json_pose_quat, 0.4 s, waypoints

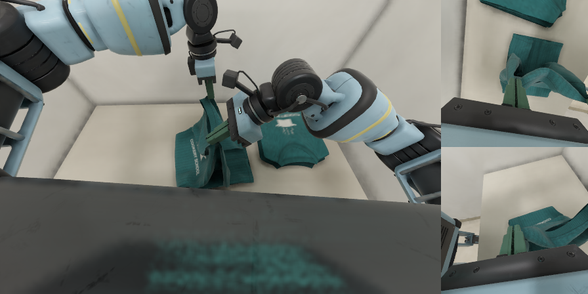R 357 40 1068, -10 71 -69, 99 14 0, 2. L 534 62 1065, 1 -8 -100, -99 -14 0, 2. Base. Camera 141 5 1374, 53 4 -85, 7 -100 0
{"right": {"position": [0.357, 0.040, 1.068], "rotation": [0.295, -0.604, -0.694, -0.258], "gripper": 0.002}, "left": {"position": [0.534, 0.062, 1.065], "rotation": [0.027, 0.754, -0.656, 0.033], "gripper": 0.002}, "base": [0.000, 0.000, 0.000]}

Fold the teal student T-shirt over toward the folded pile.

{"right": {"position": [0.382, 0.055, 1.079], "rotation": [0.313, -0.596, -0.686, -0.275], "gripper": 0.000}, "left": {"position": [0.534, 0.079, 1.080], "rotation": [0.054, 0.752, -0.654, 0.059], "gripper": 0.000}}
